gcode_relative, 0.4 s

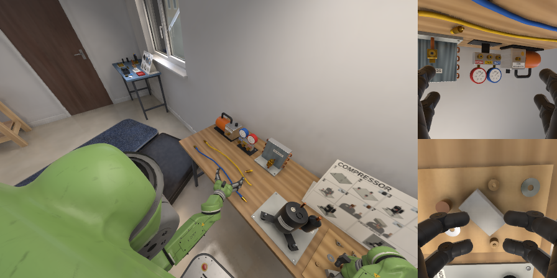R 430 -343 45, -1 -4 -100, -96 26 0, 36, tips 18 -26 131, 18 26 131, -18 25 131, -18 -25 131. L 503 214 123, 93 17 -31, -18 98 -1, 126, tips 18 71 147, 18 -71 147, -18 -71 147, -18 71 146. Base. Camera 97 49 821, 57 44 -69, 61 -79 0

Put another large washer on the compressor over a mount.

T1 G91 G1 X-71.8 Y-30.8 Z-17.0 A-1.5 B-0.2 C-25.5 S36.1
T2 G91 G1 X0.0 Y0.0 Z0.0 A0.0 B0.0 C0.0 S125.4
